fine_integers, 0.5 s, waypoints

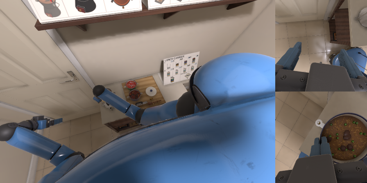R 543 69 206, 31 17 -93, 50 -86 1, 5. L 503 394 278, 37 -20 -91, -48 -88 0, 94. Base. Camera 89 -32 935, 43 -25 -87, -49 -87 0
54259,6899,20577,-29023,-7859,-5388,533,50252,39443,27772,28733,-7309,6411,9400,0,0,0

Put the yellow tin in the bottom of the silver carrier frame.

54195,6864,11061,-29075,-7882,-5449,36,50206,39424,27800,28733,-7310,6418,9400,-1,-9,-2
